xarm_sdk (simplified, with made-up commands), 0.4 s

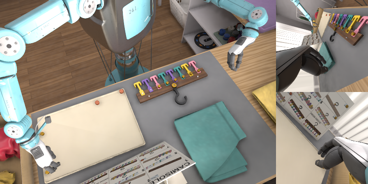R 264 -723 66, 1 0 -100, 92 -38 0, 19, tips 15 29 125, 24 64 126, 6 64 125. L 634 96 147, 44 -26 -86, 34 93 -10, 10, tips 15 -34 124, 21 -59 125, 4 -59 125. Base. Camera 651 -587 880, -34 35 -87, 77 63 -5
right.set_servo_cartesian([264.4, -723.2, 65.7, 179.8, -0.3, 67.5])
right.set_gripper_position(172)
right.move_thumb(14.9, 29.4, 124.5)
right.move_index(23.8, 63.8, 125.5)
right.move_middle(6.3, 63.8, 125.4)
left.set_servo_cartesian([634.4, 96.3, 146.8, -173.1, 29.8, 163.5])
left.set_gripper_position(88)
left.move_thumb(14.9, -34.2, 124.5)
left.move_index(21.1, -59.1, 125.1)
left.move_middle(4.0, -59.3, 125.3)
base.move(0.0, 0.0, 0.0)

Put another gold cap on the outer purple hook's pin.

right.set_servo_cartesian([257.1, -759.5, 56.2, 179.8, 0.1, 70.5])
right.set_gripper_position(179)
right.move_thumb(15.3, 29.0, 124.5)
right.move_index(23.9, 64.6, 125.5)
right.move_middle(6.3, 64.0, 125.5)
left.set_servo_cartesian([634.5, 96.4, 146.7, -173.0, 29.8, 163.5])
left.set_gripper_position(93)
left.move_thumb(14.7, -34.1, 124.2)
left.move_index(21.2, -59.3, 125.2)
left.move_middle(4.0, -59.1, 125.0)
